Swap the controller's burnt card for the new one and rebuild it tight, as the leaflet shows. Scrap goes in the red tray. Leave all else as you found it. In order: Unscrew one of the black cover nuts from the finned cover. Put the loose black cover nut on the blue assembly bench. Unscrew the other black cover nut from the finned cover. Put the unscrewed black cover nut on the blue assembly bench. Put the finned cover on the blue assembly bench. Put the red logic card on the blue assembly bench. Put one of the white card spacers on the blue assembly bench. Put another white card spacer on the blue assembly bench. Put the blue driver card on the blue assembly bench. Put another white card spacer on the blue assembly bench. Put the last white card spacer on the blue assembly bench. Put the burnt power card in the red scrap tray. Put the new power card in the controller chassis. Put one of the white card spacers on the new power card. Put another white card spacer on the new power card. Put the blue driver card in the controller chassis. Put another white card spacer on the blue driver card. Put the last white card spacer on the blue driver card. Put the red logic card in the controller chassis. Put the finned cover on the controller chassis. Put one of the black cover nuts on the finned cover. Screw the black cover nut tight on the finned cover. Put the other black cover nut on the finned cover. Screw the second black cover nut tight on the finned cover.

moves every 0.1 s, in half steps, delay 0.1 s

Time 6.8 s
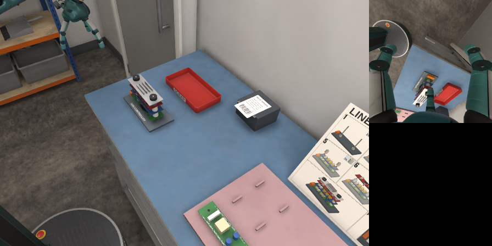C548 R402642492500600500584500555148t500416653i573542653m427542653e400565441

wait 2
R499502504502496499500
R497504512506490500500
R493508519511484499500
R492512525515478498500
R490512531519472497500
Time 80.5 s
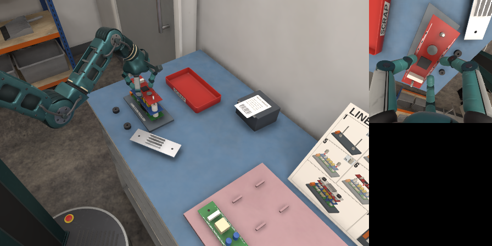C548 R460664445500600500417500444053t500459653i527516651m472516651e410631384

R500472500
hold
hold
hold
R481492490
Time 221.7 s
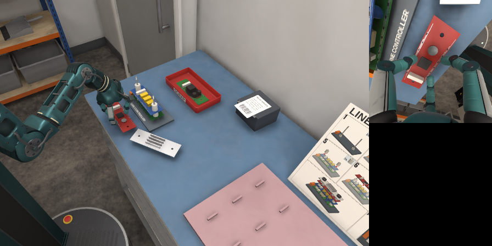C548 R435685431500600500417500444055t500460653i529517651m471517651e393641363

R530404515502500499500
R541394522501500497500
R552398529501500497500
R570420540503500497500
R583450547503502495500
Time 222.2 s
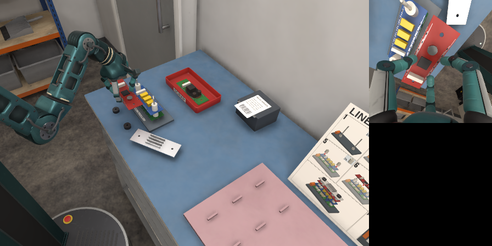C548 R445660437502600502417503444054t500459653i528516651m472516651e400637375

R574486541503502495500
R554508531503500495500
R528512514
R508504504
hold
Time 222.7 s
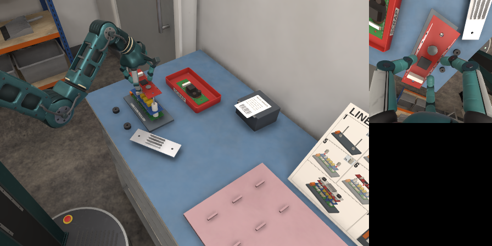C548 R460658445505600503417506444054t500459653i528516651m472516651e410631384

hold
hold
hold
R500502500
R500506500
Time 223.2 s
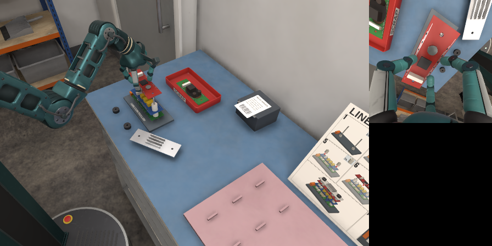C548 R460658445505600504417506444054t500459653i528516651m472516651e410631384

R500508500
R500510500
R500510500
R500510500
R500510500
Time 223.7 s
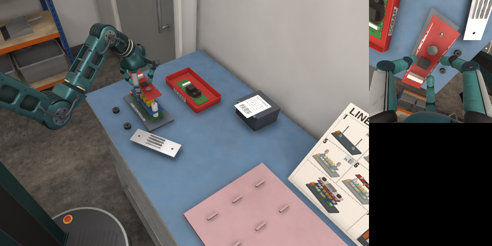C548 R460661445505600503417506444054t500459653i528516651m472516651e409632383

R500510500
R500510500
R500510500
R500510500
R500510500
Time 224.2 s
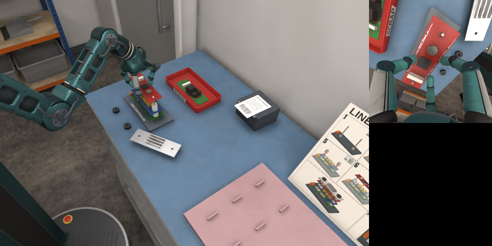C548 R460663445505600503417506444054t500459653i528516651m472516651e409632383

R500510500
R500512500
R500500500
hold
hold
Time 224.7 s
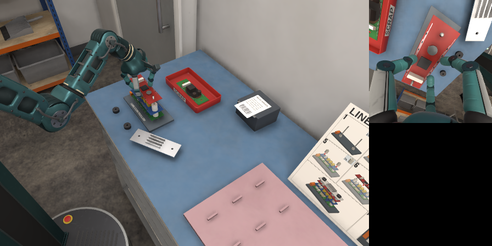C548 R460664445506600504417507444054t500459653i528516651m472516651e408633382

hold
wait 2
R502500499
hold
R502502499
R503502501
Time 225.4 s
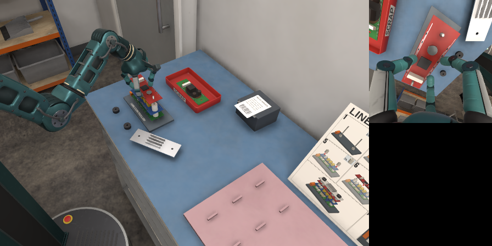C548 R460664445505600504417506444054t500459653i528516651m472516651e408633382

R501502504
hold
R499502503
R496502501
R496502499
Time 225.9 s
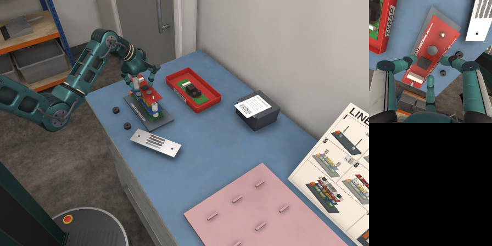C548 R460665445506600503417507444054t500459653i528516651m472516651e408633382

R497502497
R501500497
R506498498
R507498502
R504500505
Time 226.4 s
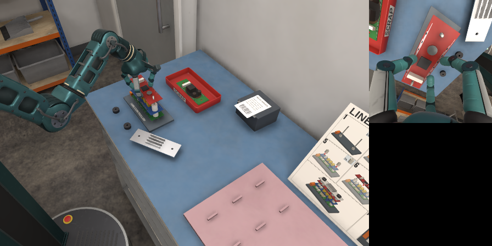C548 R460665445505600503417506444053t500459653i528516651m472516651e408633382

R501502504
R499506503
hold
hold
hold
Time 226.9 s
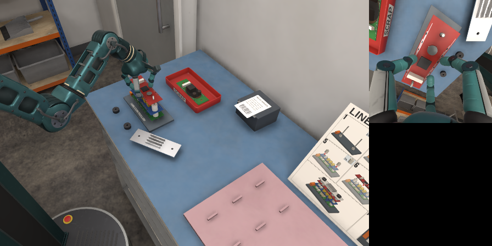C548 R460666445505600503417506444053t500459653i528516651m472516651e408633382

hold
hold
R500516500
R500530500
R500530500
R501520502
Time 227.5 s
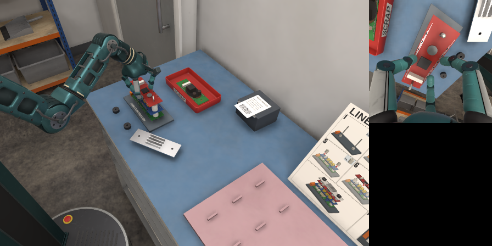C548 R460669445505600503417506444053t500459653i528516651m472516651e408633381

hold
hold
hold
Rt500514496i492496497m508496497
Rt500505498i502501500m498501500
Rt500494500i512507502m488507502
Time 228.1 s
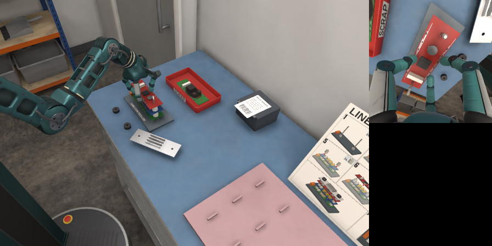C548 R460671445506600503417507444053t500459653i528516651m472516651e407634381

Rt500491500i516509502m484509502
Rt500489500i517510501m483510501
Rt500492500i508505500m492505500
Rt500497500i502501500m498501500
R499494498t500501500
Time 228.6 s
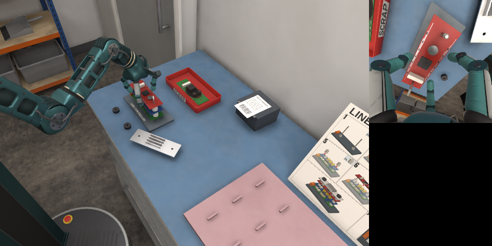C548 R460671445505600504417506444086t500449652i544526652m456526652e407634381

R499472498
R500448500
R501438502
R500442500
R500464500
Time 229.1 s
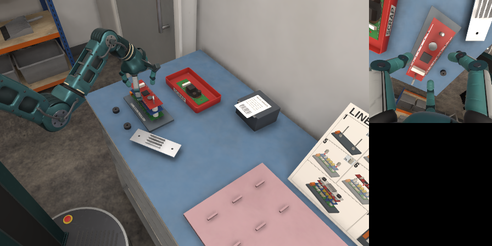C548 R460662445506600504417507444084t500450652i543525653m457525652e409632383

hold
hold
hold
R510494473500510500500t500506500i496497500m504497500
R522490444499520503500t500510500
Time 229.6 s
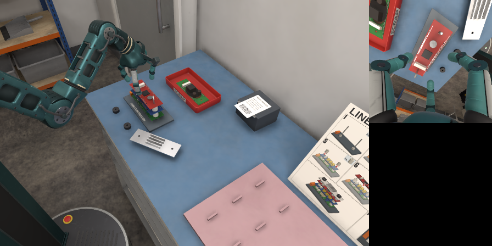C548 R460658445505600504417506444084t500450652i543525653m457525652e410631384

R533500415499528504500t500505500i496497500m504497500
R540514398499534504500t500505500i496497500m504497500
R541538394497538505500i496497500m504497500
R540558398497538505500t500502500i498499500m502499500
R537576406497534503500t500506499i492496499m507496499
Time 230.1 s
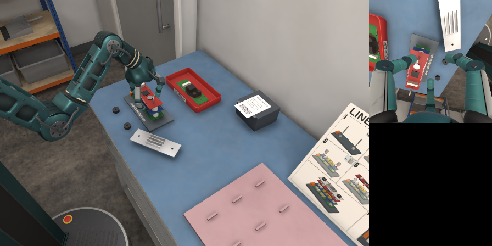C548 R468660423503600502405503468069t500459652i537522653m463522653e410635374

R534584417497528503500t500502500i498499500m502499500
R525574435499522503500t500499500
R517556456498516501500
R510530478
R502510493499502498500
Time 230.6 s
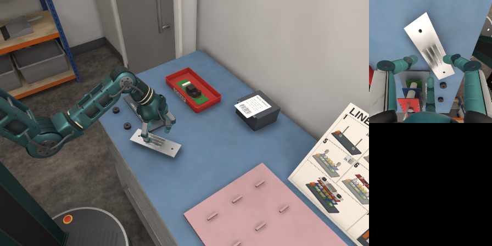C548 R476680403499600500400499492063t500460652i534520653m466520652e407638364

hold
hold
hold
hold
R500510500
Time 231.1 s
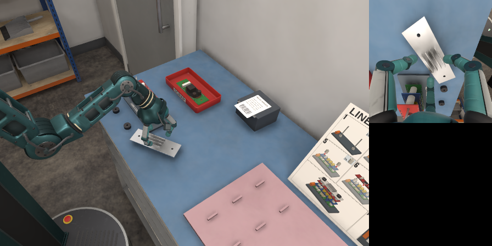C548 R476681402500600500400500493063t500460652i534520653m466520653e406639364

R499520503
R499522503
R498518501500498500500
hold
hold
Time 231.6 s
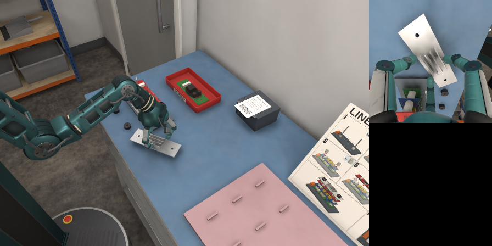C548 R476685403500600500400500492063t500460652i534520653m466520653e406639363

R502500499
hold
Rt500502500i497498500m502499500
Rt500508500i492496500m507496500
R500500500t500512500i489494500m510494500
Rt500512500i496498500m510494500
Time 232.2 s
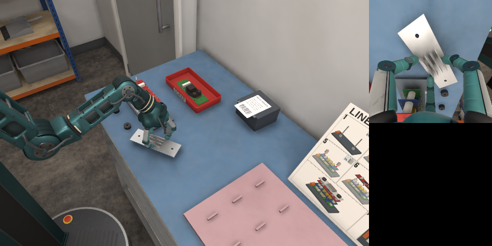C548 R476685403500600500400500492055t500464652i531518653m469518653e406639363

Rt500500499i495497498m502499499
R500502500t500503498i487493495m507496497
Rt500507496i479488491m512494494
Rt500510497i479488492m514493494
R500496500t500509497m514493495
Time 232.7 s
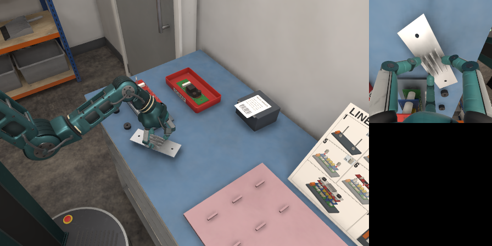C548 R476686403500600500400500492048t500469651i531518653m474515652e406639363

R500478500i481489493m513494495
R499456504500502500500t500508497m512493495
R496436520500508500500
R490422541500514500500
R486416559500518500500
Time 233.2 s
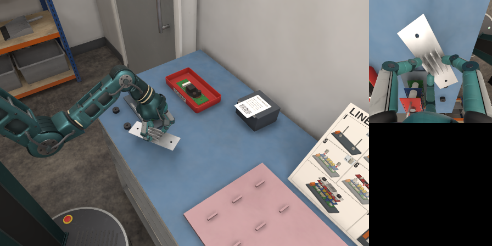C548 R475675405500600500400500496045t500471651i531518653m476514651e407638365

R483418571499522503500
R483426582499524503500
R481434588500524500500
R480450587500526500500
R481466582500528500500
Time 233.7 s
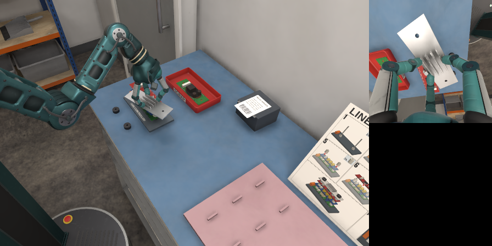C548 R471656426500600500401500517045t500472650i531518653m476514651e415630382

R481478582501530502500
R481484582501530502500
R483492571500526500500
R488496552500518500500
R492498528500510500500
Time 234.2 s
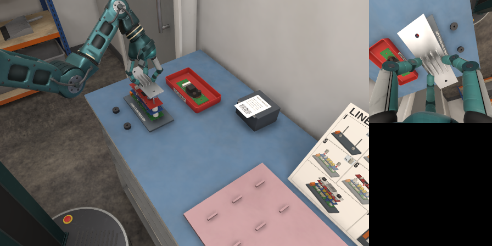C548 R466652447500600500409500542045t500472650i531518653m476514651e418618400

R498498507
hold
hold
hold
hold
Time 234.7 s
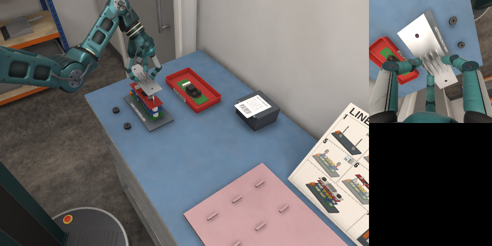C548 R466652449500600500410500544045t500472650i531518653m476514651e418615403

hold
R500502500499500503500
R501506502496502506500
R501508502
R500508500
